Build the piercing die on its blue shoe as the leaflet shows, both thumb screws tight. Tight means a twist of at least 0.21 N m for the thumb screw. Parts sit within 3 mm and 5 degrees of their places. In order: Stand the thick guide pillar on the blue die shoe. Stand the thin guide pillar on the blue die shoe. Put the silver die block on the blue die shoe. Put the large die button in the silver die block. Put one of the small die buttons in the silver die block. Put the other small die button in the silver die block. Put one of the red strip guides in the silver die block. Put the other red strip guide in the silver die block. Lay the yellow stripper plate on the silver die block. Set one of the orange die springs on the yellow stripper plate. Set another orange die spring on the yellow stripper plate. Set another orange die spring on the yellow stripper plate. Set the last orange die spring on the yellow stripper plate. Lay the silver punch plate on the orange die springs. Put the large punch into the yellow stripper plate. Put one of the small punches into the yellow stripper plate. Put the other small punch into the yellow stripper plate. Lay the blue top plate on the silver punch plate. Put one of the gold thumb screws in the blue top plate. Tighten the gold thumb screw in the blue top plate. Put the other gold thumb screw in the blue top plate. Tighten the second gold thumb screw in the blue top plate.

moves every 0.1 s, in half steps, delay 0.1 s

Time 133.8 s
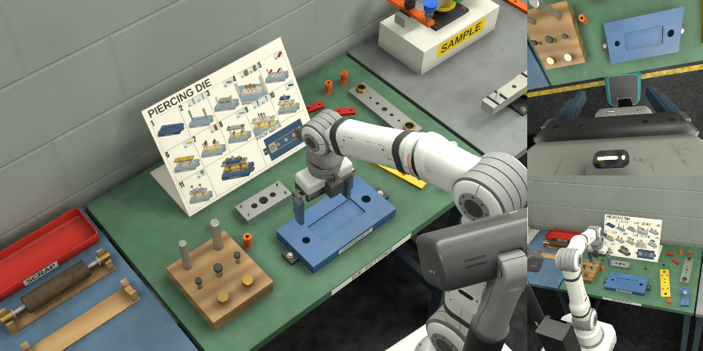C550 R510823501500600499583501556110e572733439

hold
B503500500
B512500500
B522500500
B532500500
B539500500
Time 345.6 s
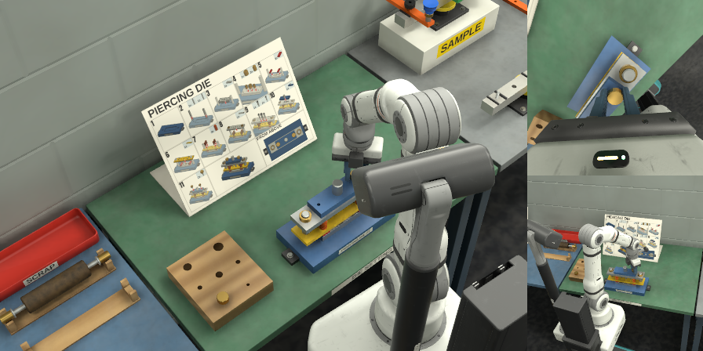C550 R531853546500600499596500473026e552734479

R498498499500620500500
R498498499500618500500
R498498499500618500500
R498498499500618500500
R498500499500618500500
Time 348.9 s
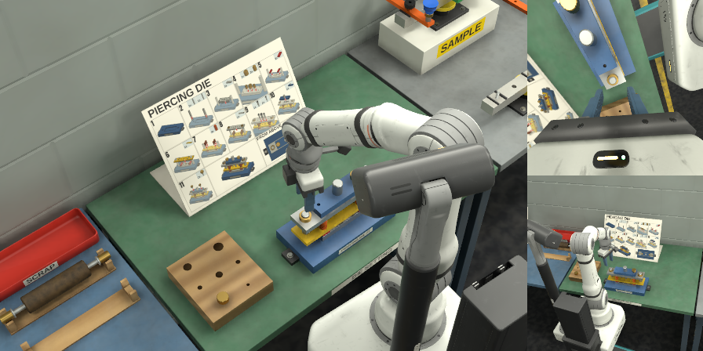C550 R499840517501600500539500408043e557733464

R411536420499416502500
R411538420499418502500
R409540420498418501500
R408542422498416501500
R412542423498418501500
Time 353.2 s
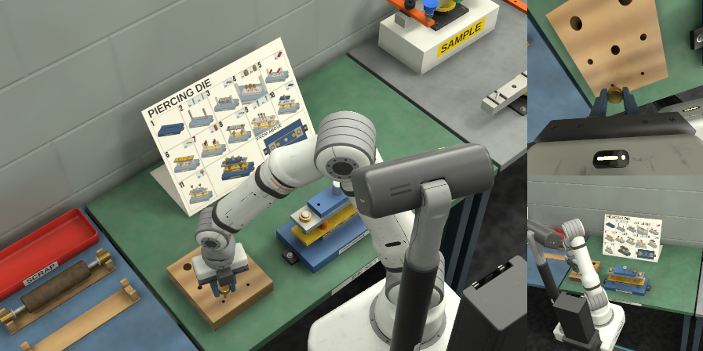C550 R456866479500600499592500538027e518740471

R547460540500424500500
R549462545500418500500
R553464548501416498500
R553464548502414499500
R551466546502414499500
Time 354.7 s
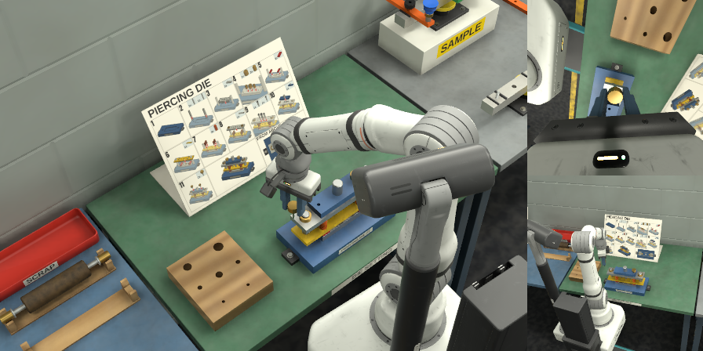C550 R496840515500600499411500545027e556733465

R551488546501416498500
R546498542501426498500
R538506536500436500500
R526514524500456500500
R515520515501474498500
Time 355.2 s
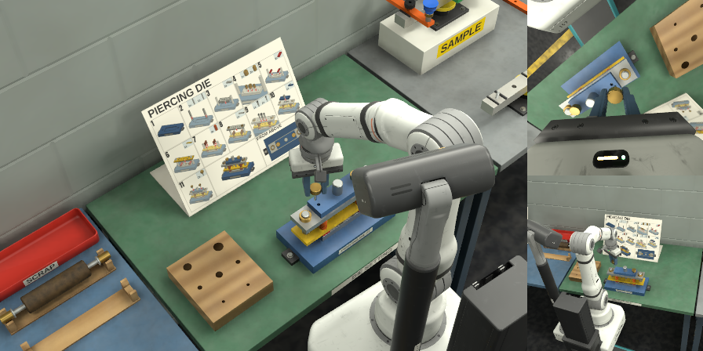C550 R508839526499600499402499480027e557733464

R507518506502486499500
R501510502
R502504501
hold
hold
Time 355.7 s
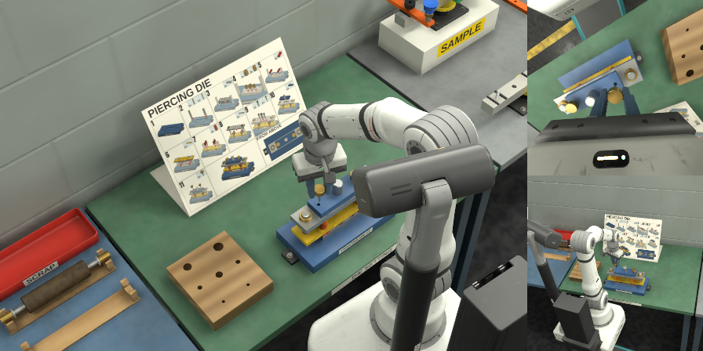C550 R509843527500600500404500472027e556733466

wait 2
R498508501
R498518501
R500522500
R500522500
R501524498
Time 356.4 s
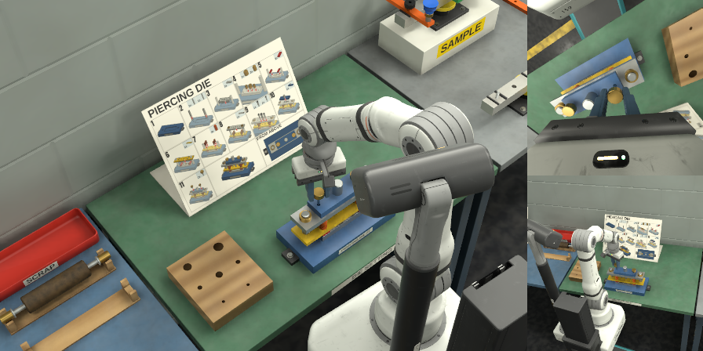C550 R509847527500600500404500472027e554733468

R500526500
R500520500
R500510500
hold
R500504500
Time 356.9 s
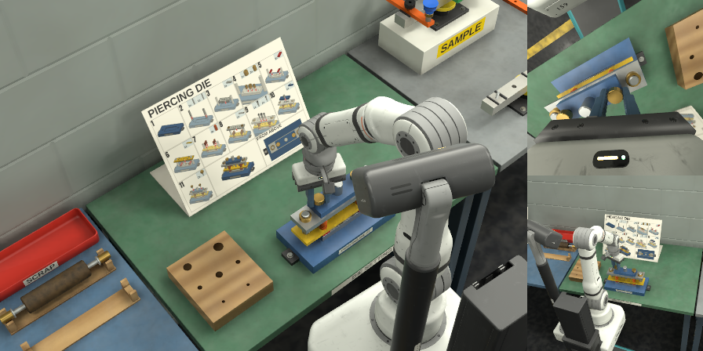C550 R509851527500600500404500472027e552733471

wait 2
R500504500500524500500
R500504500500552500500
R500504500500584500500
R500502500500606500500
R500504500499618502500
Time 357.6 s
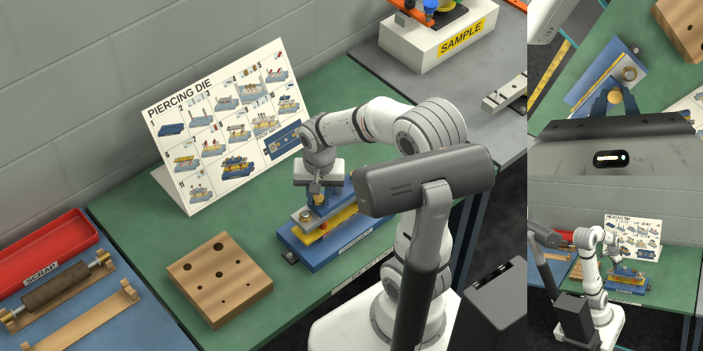C550 R509851527500600500401500516027e552733471

R500504500499620502500
R500504500500620500500
R500504500500620500500
R500504500499620502500
R500502500499620502500
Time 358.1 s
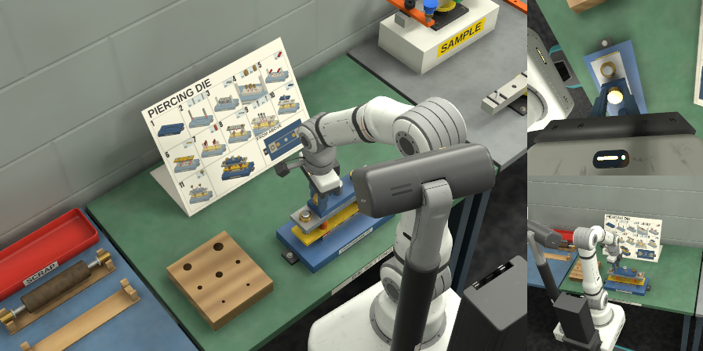C550 R509851527500600499477501597027e552733471

R500504500502620501500
R500504500500620500500
R500504500500622500500
R500504500502622501500
R500502500502620501500
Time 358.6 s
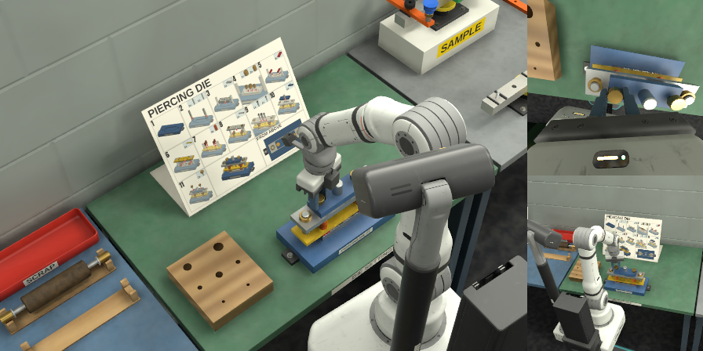C550 R509851527500600499568500573027e552733471

R500502500500620500500
R500504500500620500500
R500504500500620500500
R500504500500620500500
R500504500502620501500
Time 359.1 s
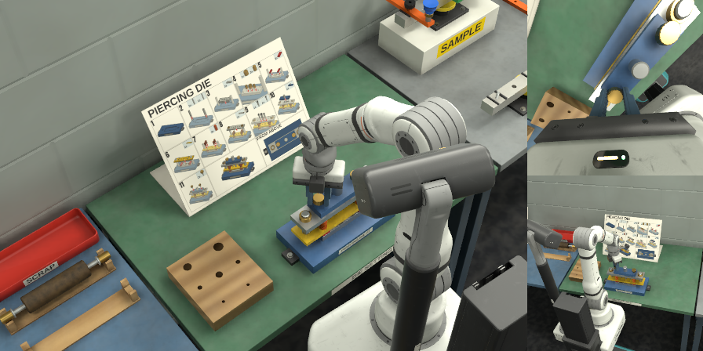C550 R509851527500600499597500474027e552733471

R500504500502620501500
R500504500499620502500
R500502500499622502500
R500502500500622500500
R500504500500620500500
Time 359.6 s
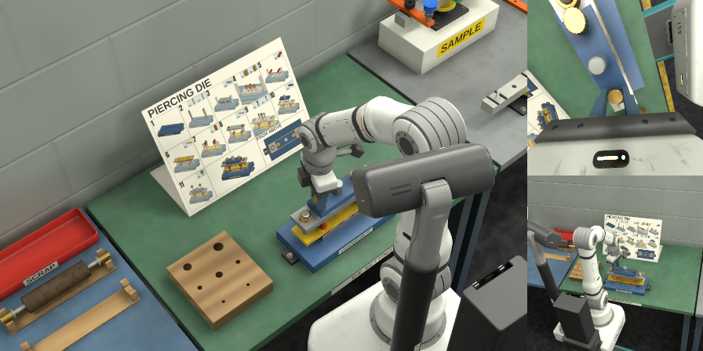C550 R509851527500600499521499402027e552733471

R500504500502616501500
R500504500502596501500
R500504500500570500500
R500502500500540500500
hold
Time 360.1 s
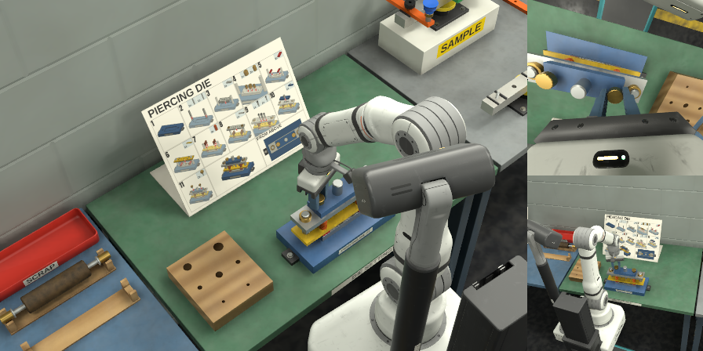C550 R509851527500600499442499418027e552733471

hold
hold
R500504500500500500510
R500504500500500500507
hold
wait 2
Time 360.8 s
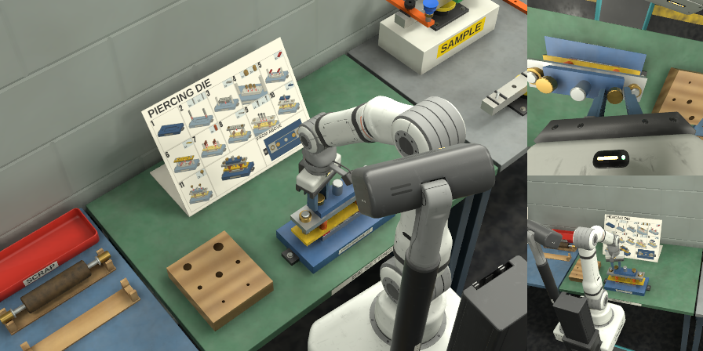C550 R509852527500600499440499420034e552733471

hold
R500498500500488500500
R500500500500464500500
R500500500500434500500
R500500500500404500500
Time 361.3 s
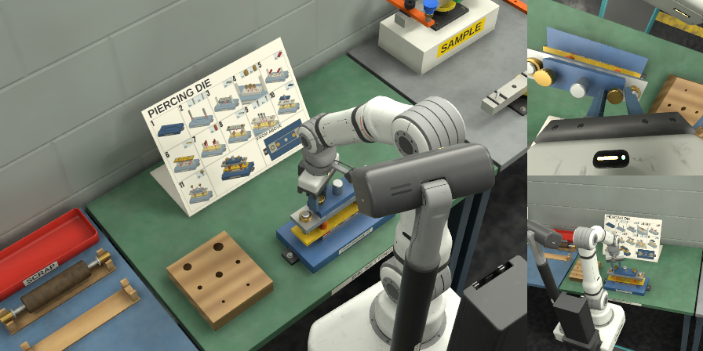C550 R509852527500600499455499411034e552733471

R500500500500386500500
R500500500500380500500
R500500500500380500500
R500500500500380500500
R502500501500380500500
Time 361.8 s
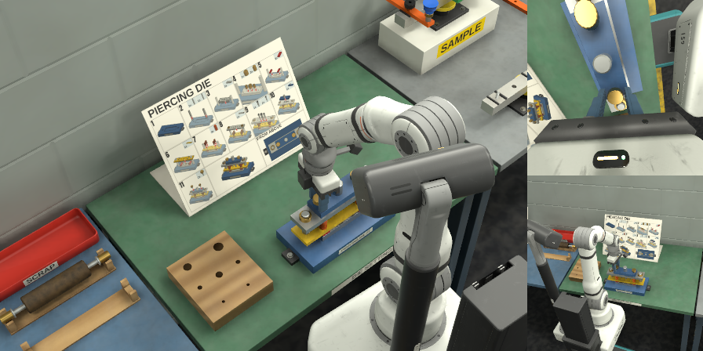C550 R509852527500600499554499416034e552733471

R502498501500380500500
R500498500500380500500
R500500500500380500500
R500500500500380500500
R500500500500380500500
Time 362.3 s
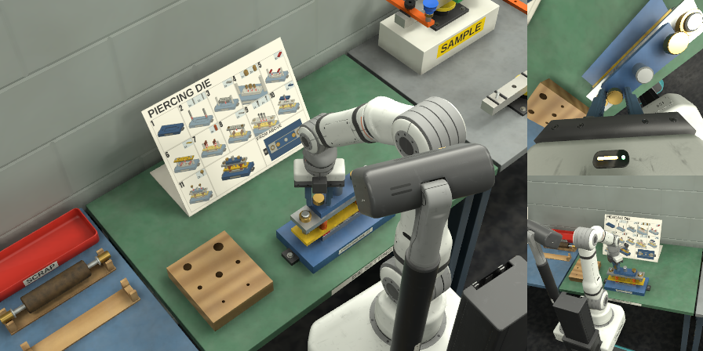C550 R509852527500600499598501521034e552733471

R500500500501380498500
R500500500501380498500
R500500500500380500500
R500500500500380500500
R500500500500380500500
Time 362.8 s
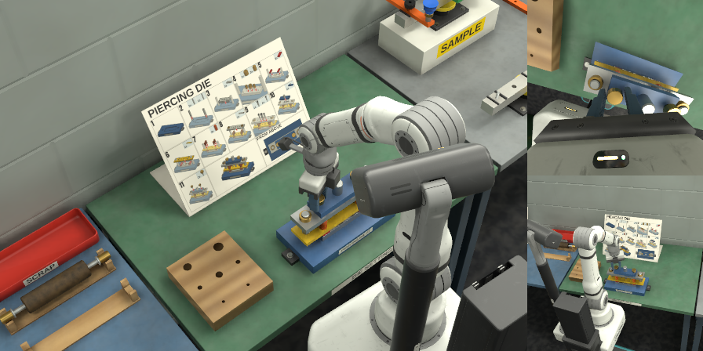C550 R509852527500600499537501593034e552733471

R500500500500378500500
R500500500500378500500
R500500500500380500500
R500500500500380500500
R500500500502380501500
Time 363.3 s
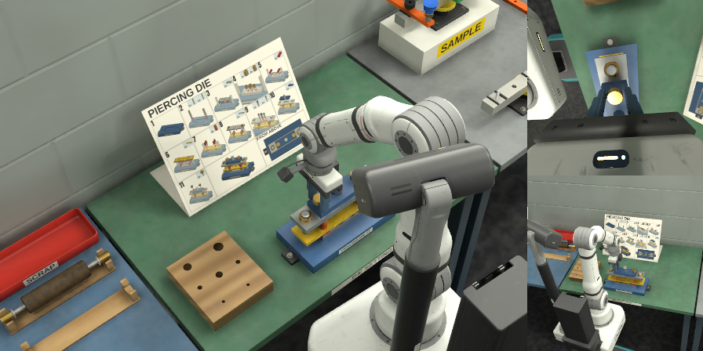C550 R509852527500600499433501575034e552733471

R500498500502380501500
R501498498501380498500
R500500500501394498500
R500500500500416500500
R500500500500446500491
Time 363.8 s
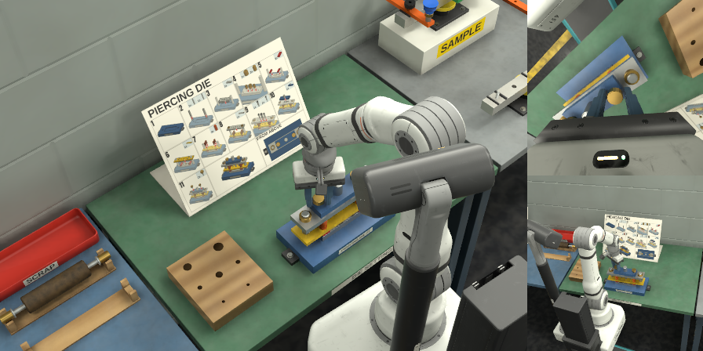C550 R509852527500600500402500481034e552733471

R500500500500476500500
hold
R500500500500500500491
hold
hold
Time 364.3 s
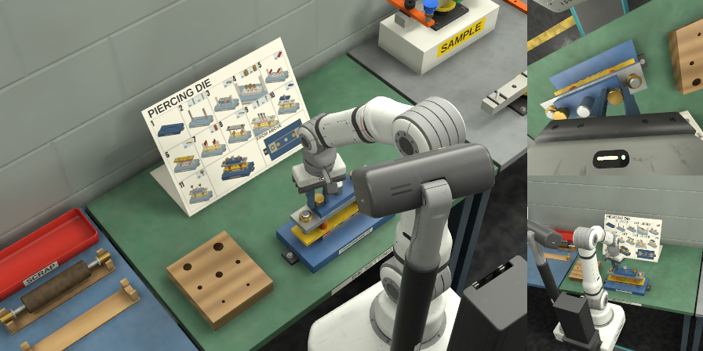C550 R509852527500600500406500465027e552733471

R500500500500514500500
R500500500500538500500
R500500500499568502500
R500500500499596502500
R500500500500612500500
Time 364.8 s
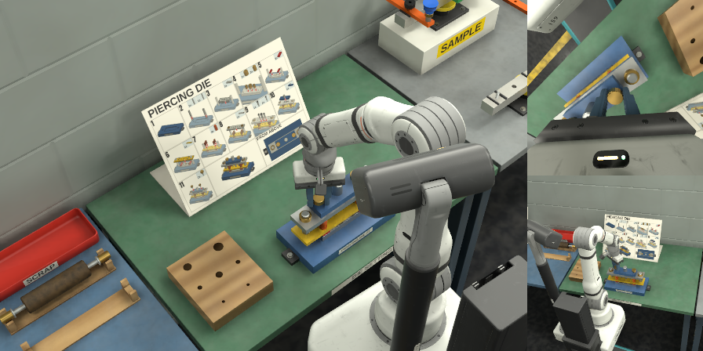C550 R509852527500600499401500510026e552733471

R500500500499618502500
R500500500499620502500
R500500500500622500500
R500500500500622500500
R500500500502620501500
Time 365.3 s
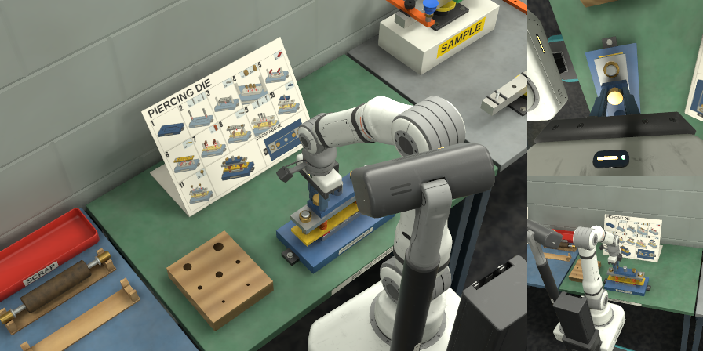C550 R509852527500600499453501588026e552733471

R500500500502620501500
R500500500500620500500
R500500500500620500500
R500500500502620501500
R500500500502622501500
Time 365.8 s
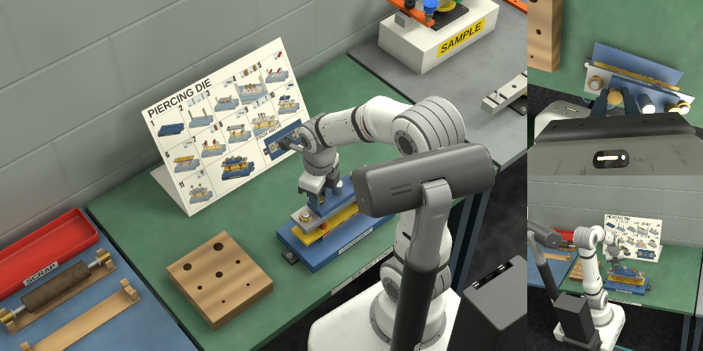C550 R509852527500600499557501582026e552733471

R500500500500622500500
R500500500500620500500
R500500500502620501500
R500500500502620501500
R500500500500620500500
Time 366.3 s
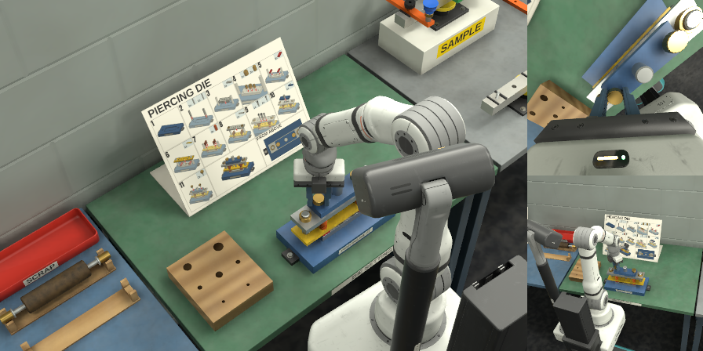C550 R509852527500600499599500486026e552733471

R500500500500620500500
R500500500500620500500
R500500500500622500500
R500500500500622500500
R500500500500620500500
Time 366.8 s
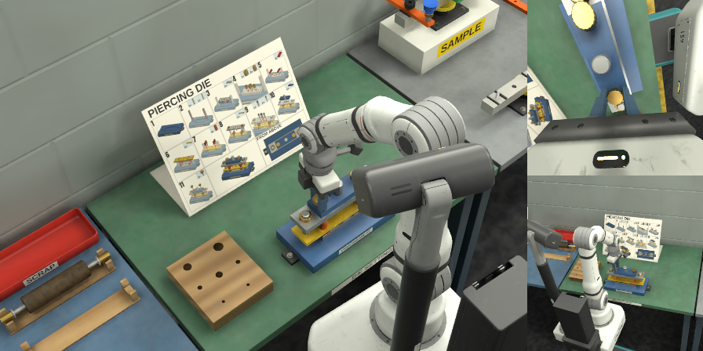C550 R509852527500600499532499405026e552733471

R500500500500620500500
R500500500500608500500
R500500500500584500500
R500500500500554500500
R500500500500524500500
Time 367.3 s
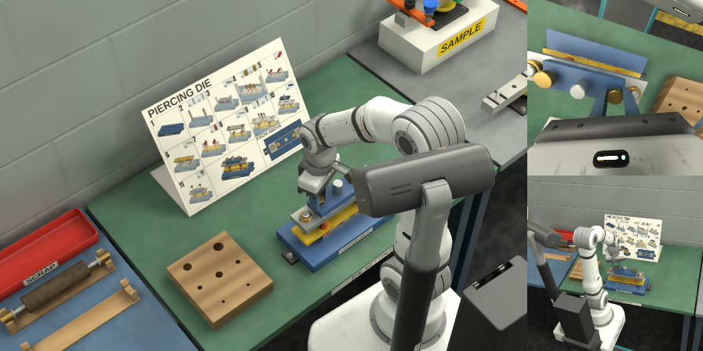C550 R509852527500600499444499417026e552733471

hold
hold
R500500500500500500510
R500500500500500500507
hold
hold
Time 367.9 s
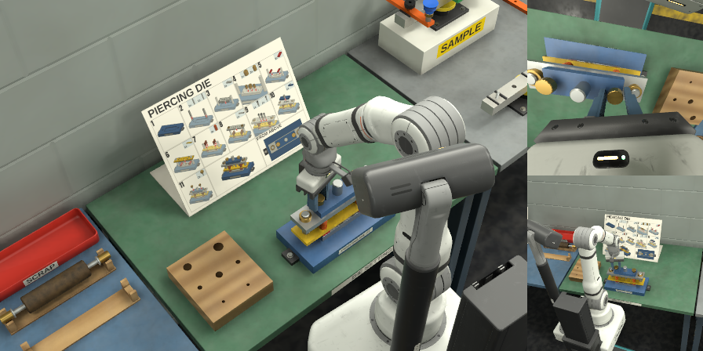C550 R509852527500600499439499421033e552733471

R500500500500496500500
R500500500500476500500
R500500500500450500500
R500500500500418500500
R500500500500394500500
